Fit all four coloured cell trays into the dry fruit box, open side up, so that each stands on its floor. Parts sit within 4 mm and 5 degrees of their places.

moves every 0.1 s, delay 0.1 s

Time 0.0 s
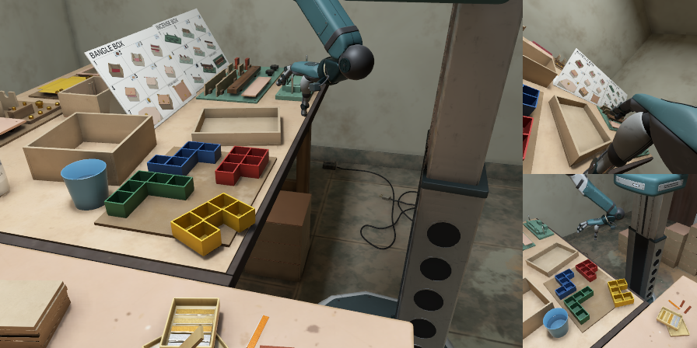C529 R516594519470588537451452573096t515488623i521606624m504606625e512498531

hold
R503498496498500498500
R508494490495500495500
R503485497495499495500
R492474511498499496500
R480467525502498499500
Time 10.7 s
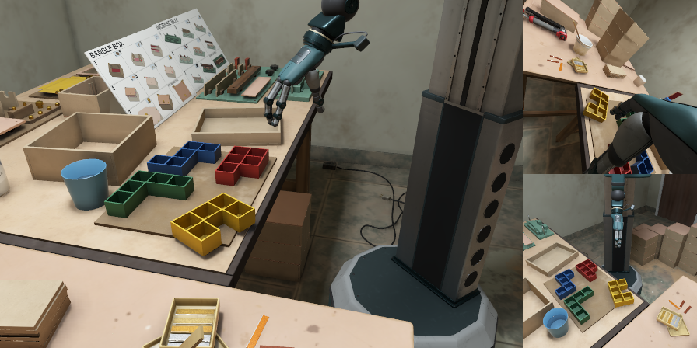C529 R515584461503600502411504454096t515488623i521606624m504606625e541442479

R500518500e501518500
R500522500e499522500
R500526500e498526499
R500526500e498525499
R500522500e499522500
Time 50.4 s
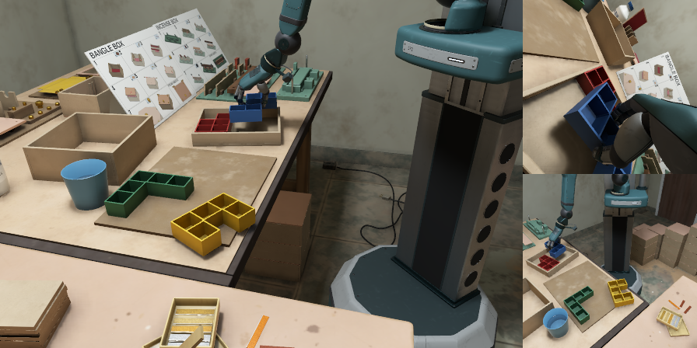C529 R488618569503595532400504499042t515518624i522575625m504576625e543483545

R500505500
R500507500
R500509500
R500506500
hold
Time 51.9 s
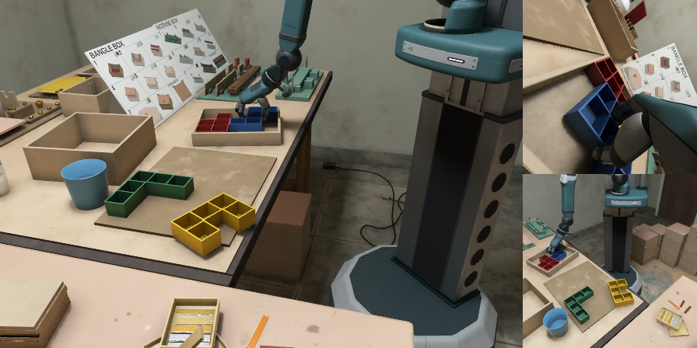C529 R488630570503595530400502503042t515518624i522575625m504576625e538493547

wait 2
Rt502522495i499485497m500492498
Rt500501500i500499500m500499500
Rt500498500i500502500m500502500
Rt500496500i500504500m500504500
Rt500490500i500510500m500510500
Rt500486499i500515499m500514499
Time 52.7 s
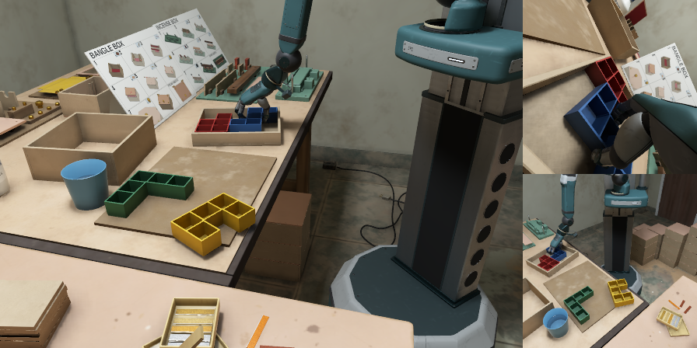C529 R488630570503595530400502503049t515514624i521578625m504579626e538493547

R500500500t500491500i500508500m500508500
Rt500497500
R500496500t500502500
R500488500t500502500m500499500
R500480500
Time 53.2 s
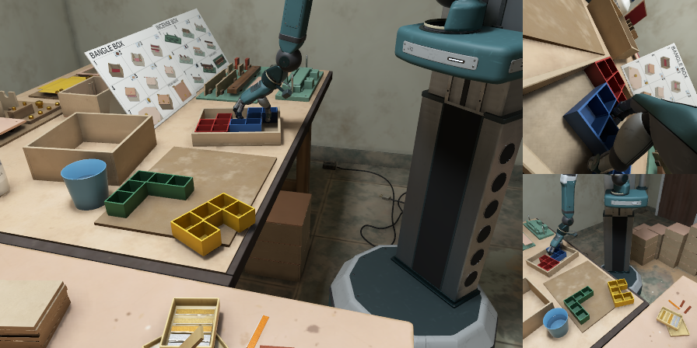C529 R488629570503595530400502503068t515505624i521588625m504588626e538493547

R500475500
R500475500
R500479500
R500486500
R500494501
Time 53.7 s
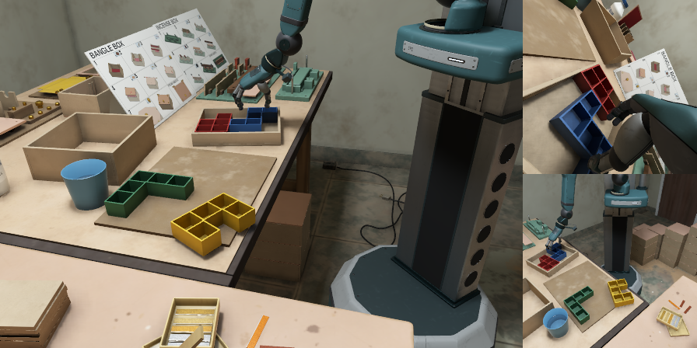C529 R488617570503595530400502503067t515506624i521588626m504588625e543482545

hold
R500500500
hold
hold
R496500489502493497500t500507500i500495500m500494500
R491501476506484493500t500513500i500489500m500488500
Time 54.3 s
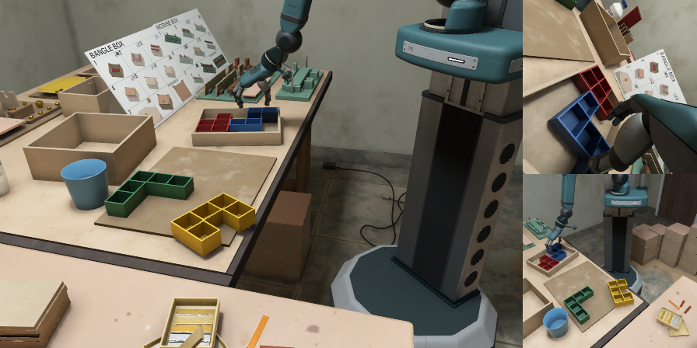C529 R488616570503595531400503501067t515506624i521588626m504588625e544481545

R487502462509475490500t500513500i500489500m500488500
R484502453511468488500t500511500i500488500m500488500
R482501445512463486500t500510500i500488500m500488500
R481499440513460486500t500509500i500488500m500489500
R481499438513459487500t500508500i500494500m500494500
